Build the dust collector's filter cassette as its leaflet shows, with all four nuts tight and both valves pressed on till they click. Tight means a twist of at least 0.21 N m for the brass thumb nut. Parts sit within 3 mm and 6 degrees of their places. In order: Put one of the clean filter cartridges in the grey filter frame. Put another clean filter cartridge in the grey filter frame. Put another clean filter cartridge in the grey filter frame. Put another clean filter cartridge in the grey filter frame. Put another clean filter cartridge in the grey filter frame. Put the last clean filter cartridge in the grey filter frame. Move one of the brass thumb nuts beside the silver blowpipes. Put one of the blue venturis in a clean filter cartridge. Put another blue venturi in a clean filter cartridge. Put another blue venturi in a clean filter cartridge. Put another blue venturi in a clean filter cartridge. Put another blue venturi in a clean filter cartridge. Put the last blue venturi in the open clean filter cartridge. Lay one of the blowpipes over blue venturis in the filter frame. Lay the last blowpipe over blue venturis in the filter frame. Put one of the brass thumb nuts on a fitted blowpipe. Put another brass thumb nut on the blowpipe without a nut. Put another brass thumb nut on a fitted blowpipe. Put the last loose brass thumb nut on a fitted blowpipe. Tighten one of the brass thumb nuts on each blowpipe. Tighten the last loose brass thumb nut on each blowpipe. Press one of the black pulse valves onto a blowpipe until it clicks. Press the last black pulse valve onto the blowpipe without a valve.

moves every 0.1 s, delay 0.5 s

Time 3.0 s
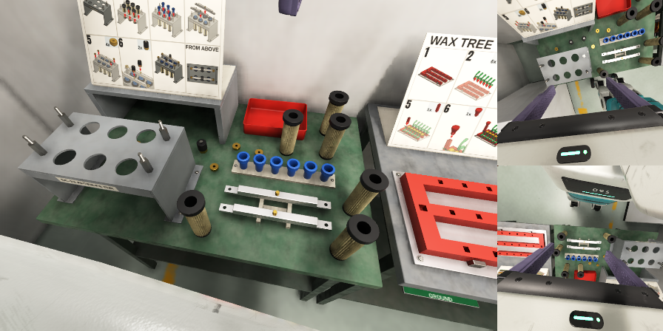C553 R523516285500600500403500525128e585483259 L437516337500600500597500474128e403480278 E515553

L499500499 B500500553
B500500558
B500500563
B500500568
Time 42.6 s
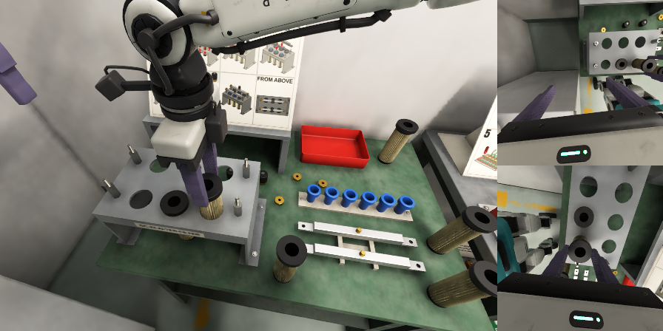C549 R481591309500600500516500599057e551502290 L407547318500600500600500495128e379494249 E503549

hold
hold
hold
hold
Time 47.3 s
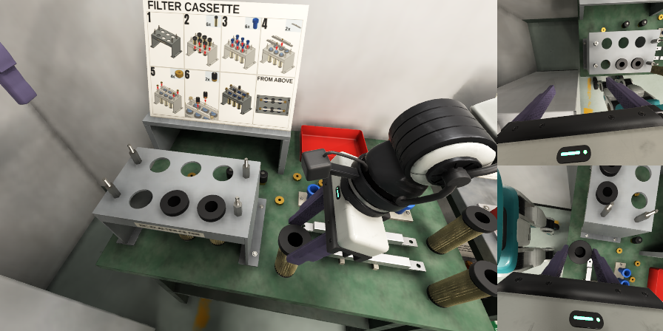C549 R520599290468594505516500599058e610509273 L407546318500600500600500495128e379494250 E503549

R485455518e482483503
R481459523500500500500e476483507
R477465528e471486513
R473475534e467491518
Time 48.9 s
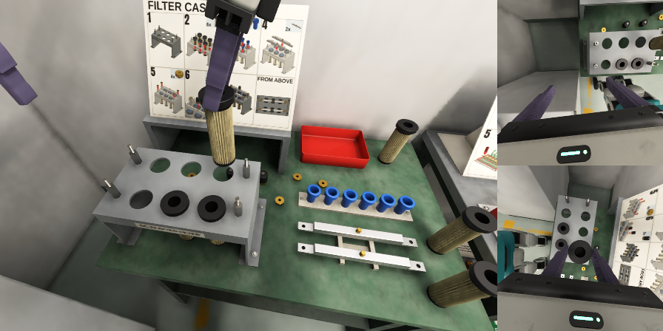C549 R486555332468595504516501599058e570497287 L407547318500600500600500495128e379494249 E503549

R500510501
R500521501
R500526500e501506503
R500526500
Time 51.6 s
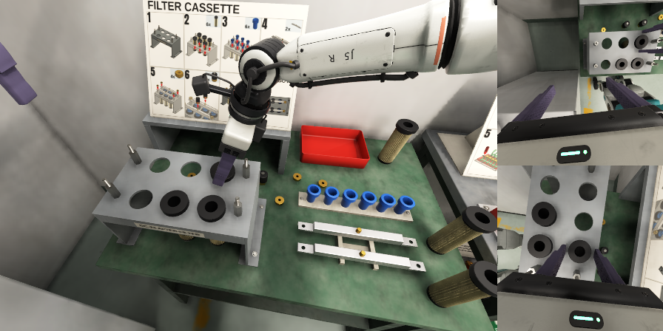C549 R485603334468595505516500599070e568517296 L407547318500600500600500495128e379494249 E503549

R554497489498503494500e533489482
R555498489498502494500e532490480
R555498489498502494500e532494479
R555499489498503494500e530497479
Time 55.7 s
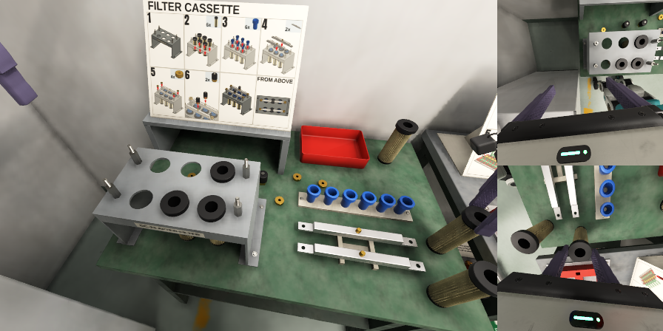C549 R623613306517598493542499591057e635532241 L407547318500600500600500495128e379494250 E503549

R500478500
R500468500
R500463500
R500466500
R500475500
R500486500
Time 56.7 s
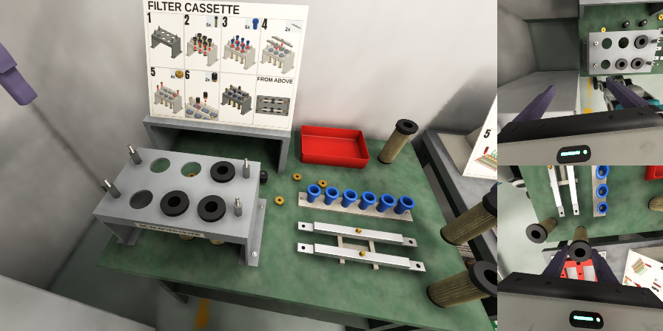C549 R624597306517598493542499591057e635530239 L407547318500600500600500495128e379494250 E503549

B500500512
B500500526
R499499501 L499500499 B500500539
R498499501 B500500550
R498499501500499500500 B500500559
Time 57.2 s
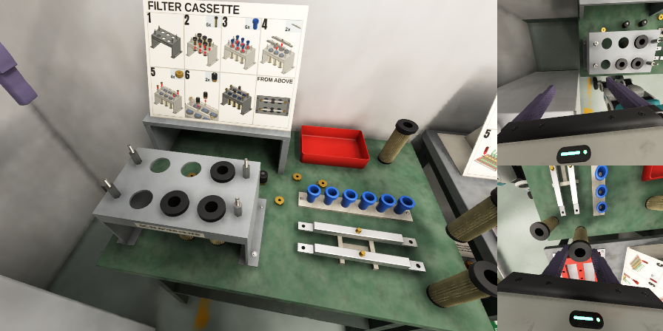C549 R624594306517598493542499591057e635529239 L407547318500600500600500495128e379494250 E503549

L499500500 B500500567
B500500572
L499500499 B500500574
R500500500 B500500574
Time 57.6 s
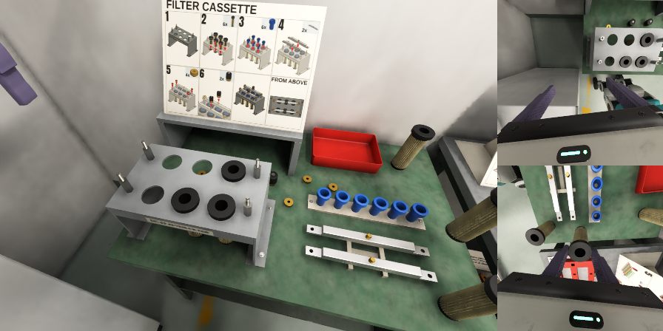C549 R623594306517598493542500591057e635529240 L407547317500600500600500495128e379494249 E503549

B500500572
L500500500 B500500567
B500500559
B500500549
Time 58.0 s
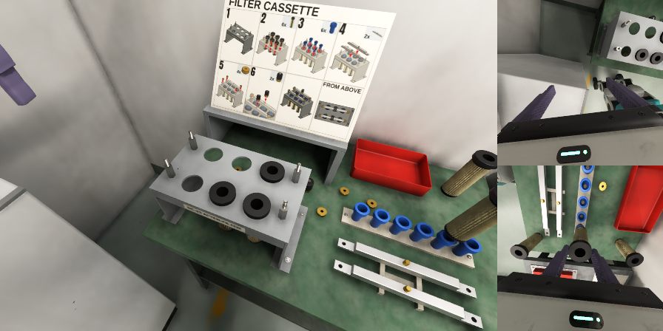C549 R623594307517598493541500591057e635529240 L407547317500600500600500495128e379495249 E503549

L501500500 B500500538
R501500499 B500500526
L501500501 B500500513
R501499499 L501500501
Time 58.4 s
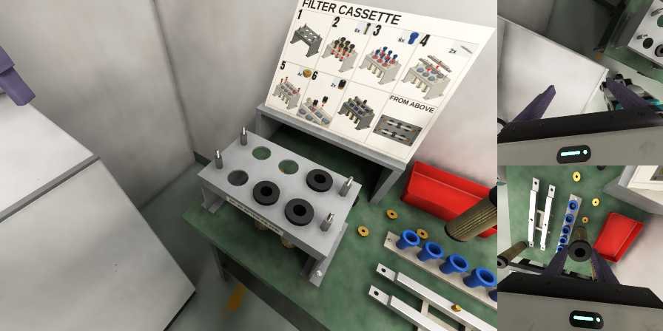C549 R623594307517598493541500591057e635529240 L407547317500600500600500495128e379495249 E503549

hold
hold
R500500500 L500500500
R500500500500501500500
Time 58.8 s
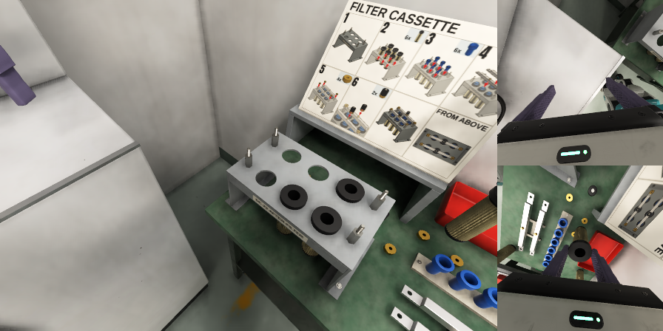C549 R623594307517598493541500591057e635529240 L407547317500600500600500495128e379495249 E503549

hold
hold
R499483500500499500500
R498466501
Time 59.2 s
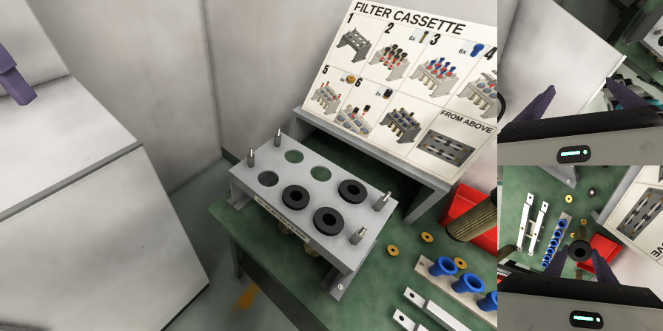C549 R623594306517598493541500591057e635529239 L407547318500600500600500495128e379494250 E503549

R494455503500498500500
R490452504499498500500
R484451507499498500500
R478454510500498500500e488475520
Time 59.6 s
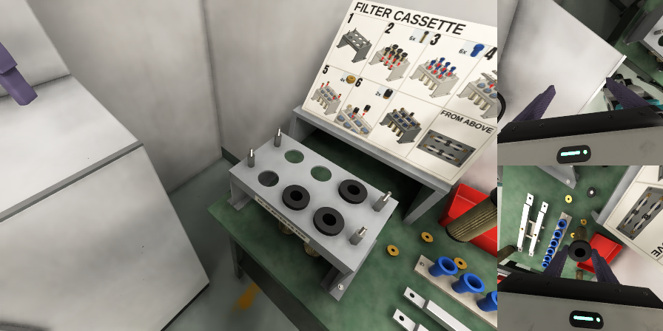C549 R624593306516598493542500591057e635529239 L407547318500600500600500495128e379494250 E503549

R470461513500498500500e485471520
R463468516500498500500e480465521
R458477519500498499500e476466523
R455484520501498500500e475474525
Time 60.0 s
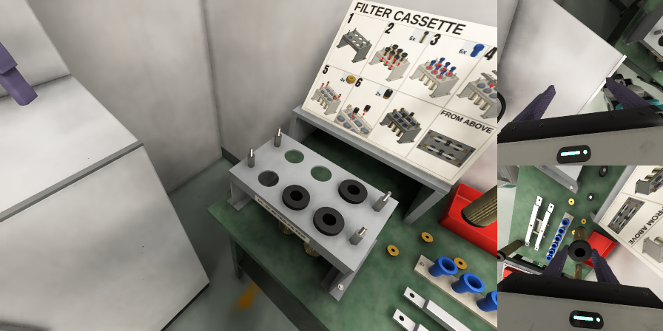C549 R620574308516598493539500592057e634525242 L407547318500600500600500495128e379494250 E503549

R453491521501498500500e473477525
R453495521500498500500e470477525
R452496521500498500500e468482526
R452497521501498501500e468489527
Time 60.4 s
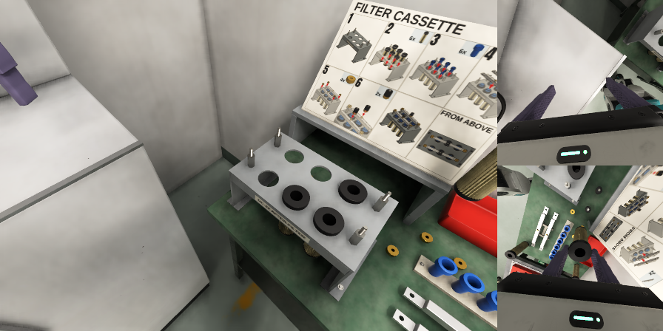C549 R606558314517598493536500593057e627512251 L407547318500600500600500495128e379494250 E503549

R452498521501498501500e466492526
R452498522501498500500
R452498521500498500500
R452499521500497500500
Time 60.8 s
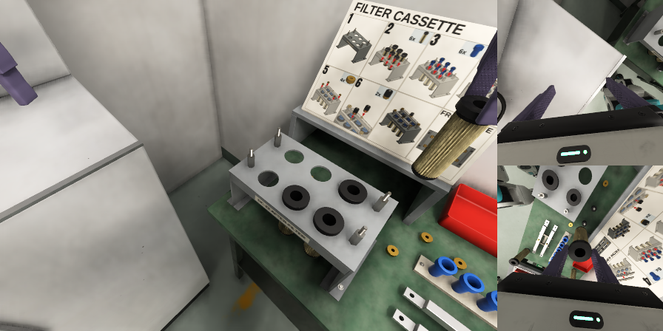C549 R586554323517598493534501594057e614501263 L407547318500600500600500495128e379494250 E503549

R452500521
R452500521501498500500
R452502521501497500500
R454504521
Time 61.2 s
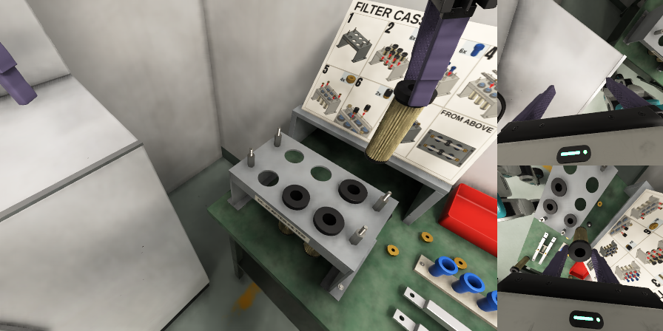C549 R564553332517598494531500595057e599496275 L407547318500600500600500495128e379494250 E503549

R463508517501498500500
R474513512
R487516506
R497516502
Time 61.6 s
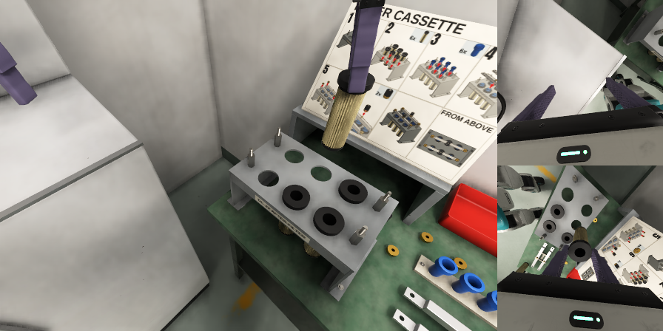C549 R543553341517598494527501596057e579497285 L407547318500600500600500495128e379494250 E503549

R501509501
hold
hold
R501510499e504500500
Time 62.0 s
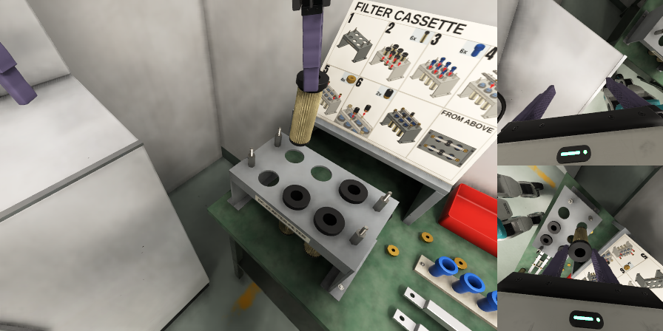C549 R529557348518598495525500597057e561502291 L407547318500600500600500495128e379494250 E503549

R502521500e507504502
R503525500e509507503
R502526500e508508503
R501529500
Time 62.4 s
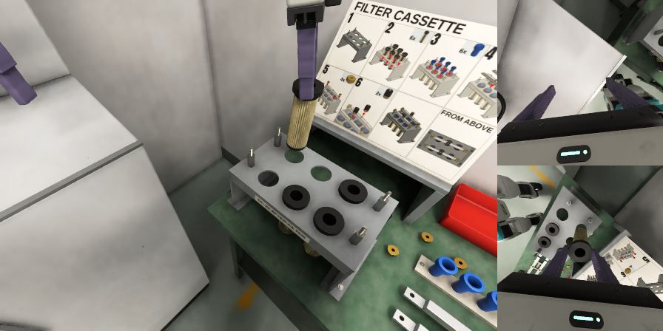C549 R528561348518598496525500597057e561504291 L407547318500600500600500495128e379494250 E503549

R500533500
R500539500
R500545500
R500547500
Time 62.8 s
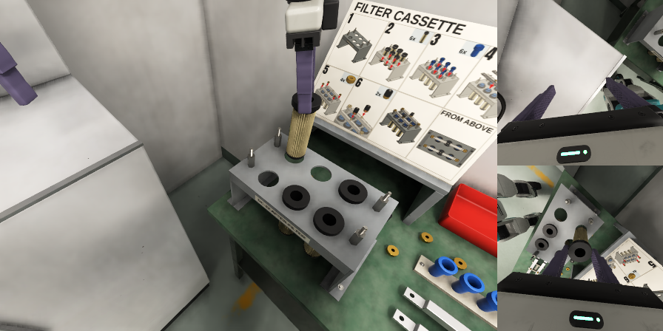C549 R529570348518598496525500597057e564506292 L407547318500600500600500495128e379494249 E503549

R500546499
R500539499
R500529500500500500514
R500517500500500500513
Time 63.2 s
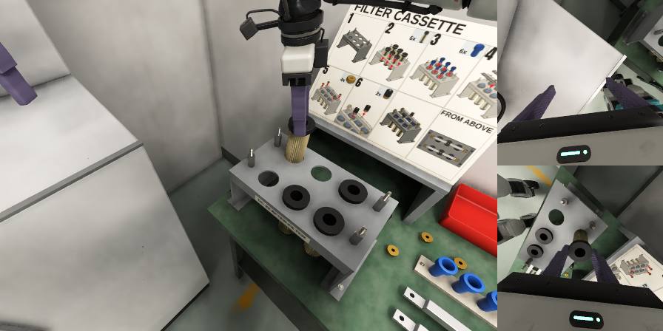C549 R529586348518598495525500597057e566511294 L407547318500600500600500495128e379494250 E503549

R500507500
hold
hold
hold
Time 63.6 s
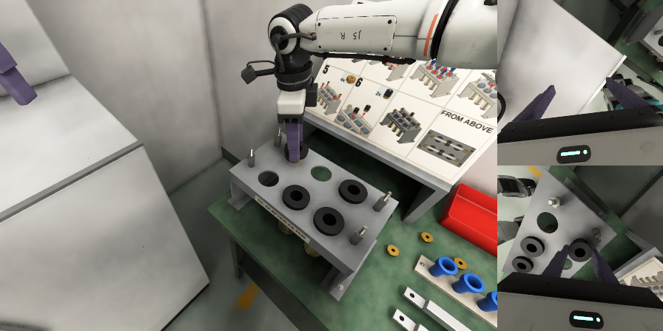C549 R530604348518598495525500597057e567521297 L407547318500600500600500495128e379494249 E503549

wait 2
R500488500
R500479500
R499483500
hold
R500500500
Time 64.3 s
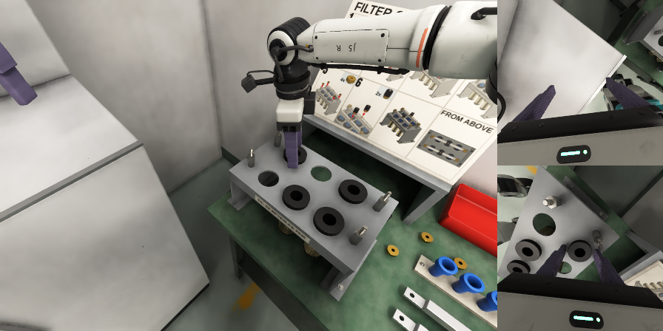C549 R530607348518598495525500597070e567523298 L407547318500600500600500495128e379494250 E503549

hold
hold
hold
hold
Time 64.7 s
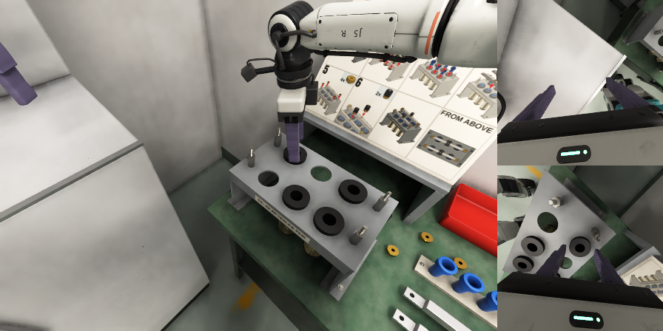C549 R529601348518598496525500597070e567520297 L407547318500600500600500495128e379494250 E503549

R501501500
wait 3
B500500495
B500500481
L501499501 B500500463
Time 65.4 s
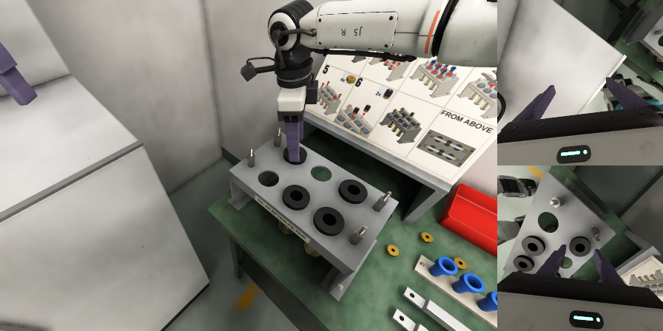C549 R530601348518598495525500597070e567520297 L407547318500600500600500495128e379494250 E503549

R502500500 L502499501 B500500450
R502500500500500501500 B500500447
B500500453
B500500467
R498499500 B500500485
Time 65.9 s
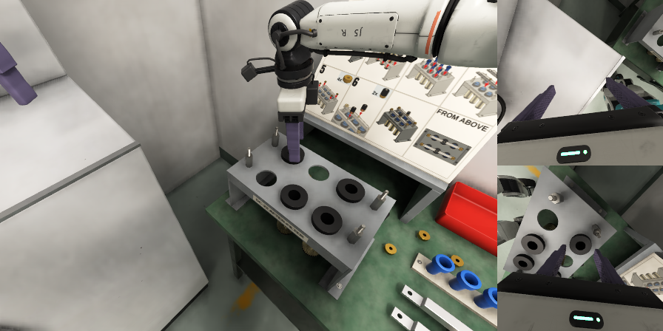C549 R530601348518598495525500597070e568520297 L407547318500600500600500495128e379494250 E503549

R498500500 L498501499
hold
hold
hold
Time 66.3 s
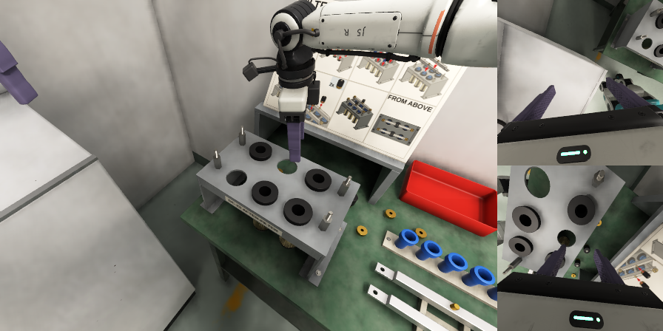C549 R530602348517598495525500597070e568520297 L408547318500600500600500495128e379494250 E503549

hold
hold
hold
R515496497
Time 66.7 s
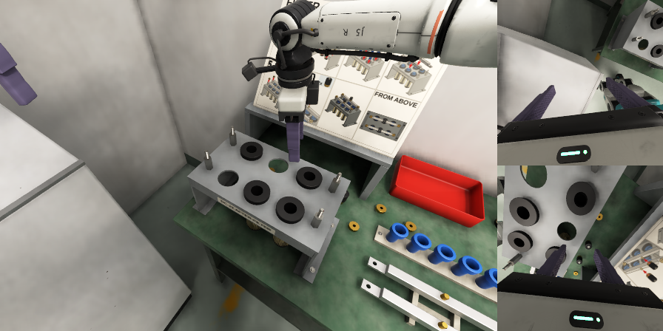C549 R530601348517598495525500597070e568520297 L407547317500600500600500495128e379494250 E503549

R532492494500499499500
R544490492500498499500
R549490490499498499514
R551489490499498498500
R551489490499498498500
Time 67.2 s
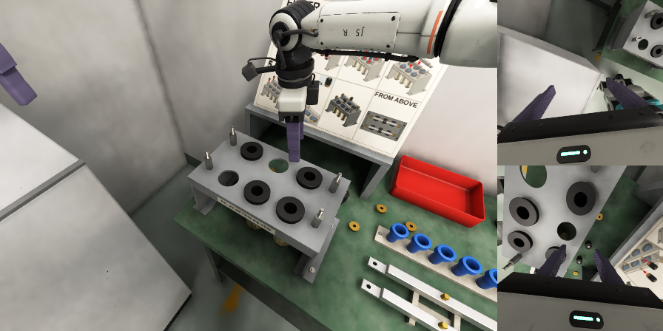C549 R530601348517598495525500597070e568520297 L407547317500600500600500495128e379494250 E503549

R552489490
R552490490499499498500e533492478
R552490490499498498500e529492478
R551490491499498498500
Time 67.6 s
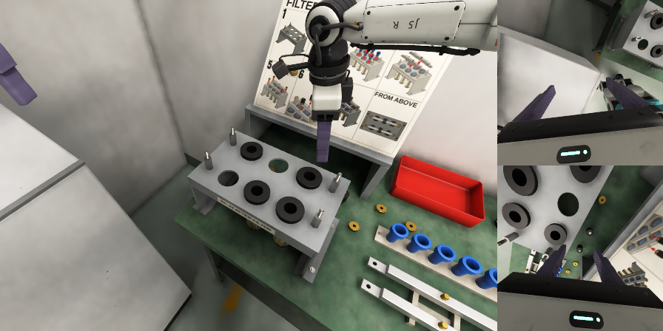C549 R547598345518598496523500597070e583516292 L407547317500600500600500495128e379494250 E503549

R551491491500498498500
R552491490500498498500
R552491489499498498500
R552492490499498498500
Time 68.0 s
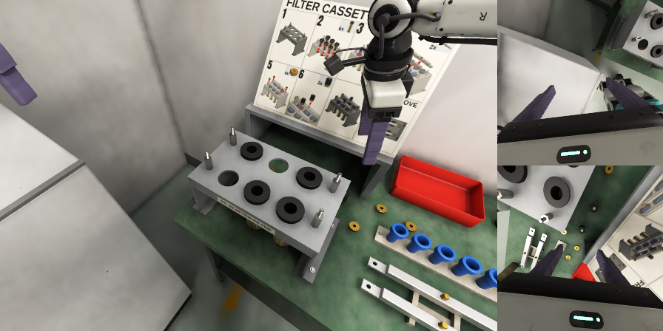C549 R570593340521598496521500598084e599513284 L407547317500600500600500495128e379494250 E503549

R552493490499499498500
R552494490500499498500e517502478
R552494490500498498500e515502479
R552495490500498498500e516511481
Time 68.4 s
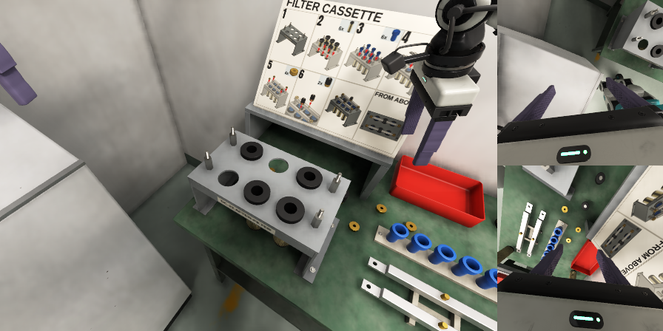C549 R592589336523597497517499599084e612512273 L407547317500600500600500495128e379494250 E503549

R552496490499498498500e515515482
R552498490499498498500e511510485
R552499491500498498500
R552500491500498497500
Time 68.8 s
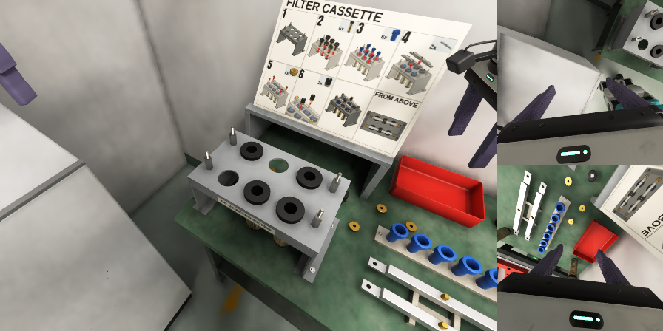C549 R615586332525597497515500599084e621514263 L407547317500600500600500495128e379494249 E503549

R552503490
R552506490500499498500
R551511490500498498500
R547518492500498498500
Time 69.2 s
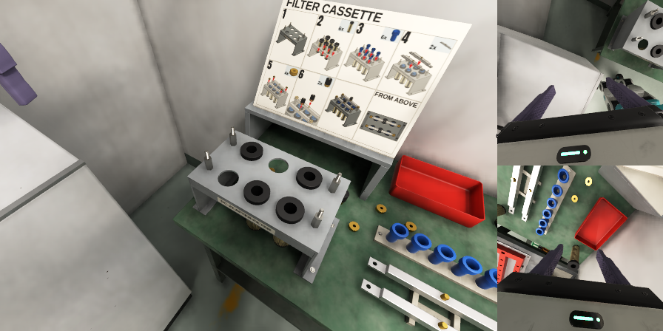C549 R638584327527596497511500599084e627518255 L407547317500600500600500495128e379494249 E503549

R539527493500498498500
R528534496500498498500
R515531498501499498500
R505522500
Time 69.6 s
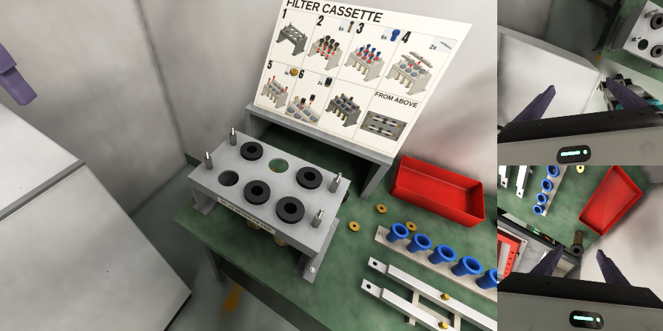C549 R661585323529596497509500600084e630522251 L407547317500600500600500495128e379494249 E503549

R500512500
hold
hold
hold
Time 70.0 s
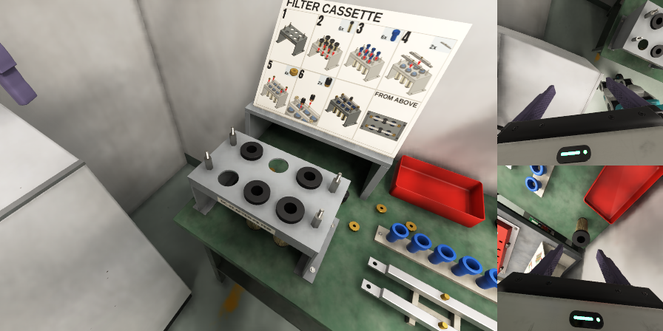C549 R678596320531595497506501600084e631527251 L407547317500600500600500495128e379494250 E503549

hold
hold
R499499501
hold
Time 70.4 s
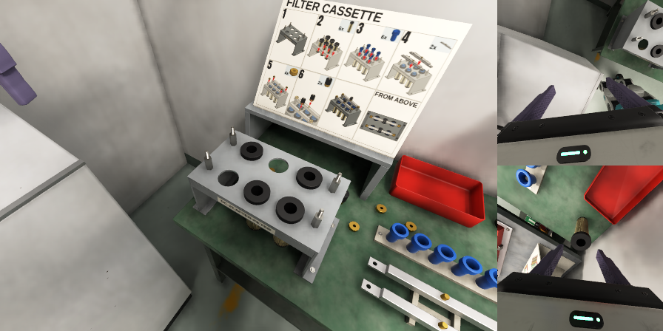C549 R679603320532595498506500600084e631529251 L407547317500600500600500495128e379494250 E503549

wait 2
R500510500
R500520500
R500523500499500500500
R500520501499499500460
R500514501500499499460
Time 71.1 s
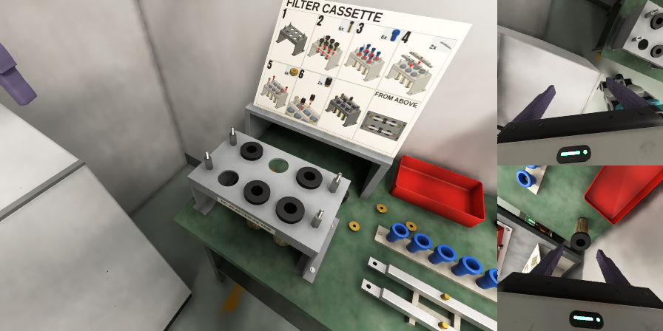C549 R679602320532595499506500600084e631529251 L407547317500600500600500495128e379494250 E503549

R500507500501500499460
R500503499
hold
R500500500499500501460
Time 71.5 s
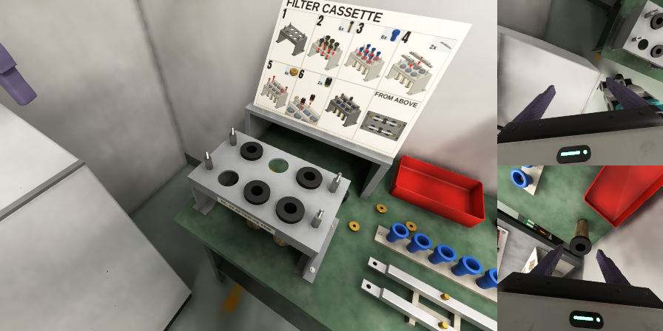C549 R679609320532595498506500600084e631531252 L407547317500600500600500495128e379494250 E503549

R500500500499500501490
R500500500500500500490
R500500500500500500490
R500500500500500500500
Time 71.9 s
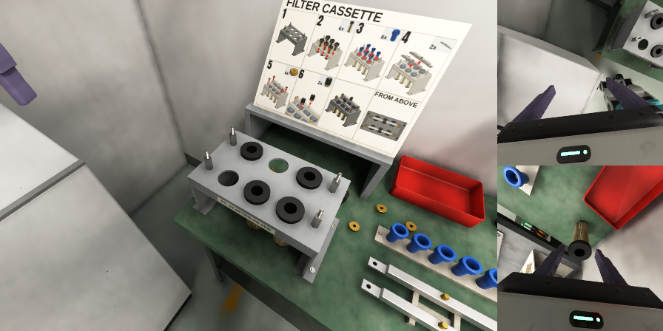C549 R679613320533594499505500600065e631532252 L407547317500600500600500495128e379494250 E503549

hold
hold
R498484501500497500500
R495467501500494500500
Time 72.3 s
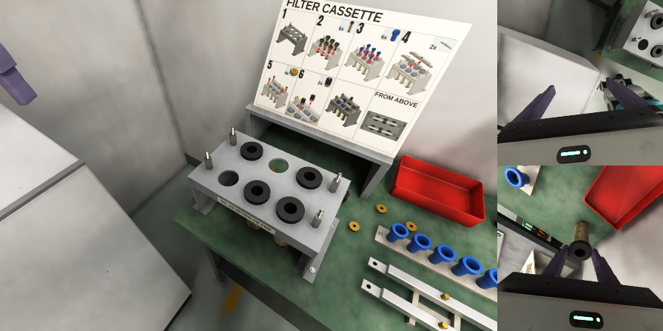C549 R679613320532595498505500600058e631532253 L407547317500600500600500495128e379494249 E503549

R485456502501491500500
R474454502500488500500
R465457503500486500500
R459463503500486500500
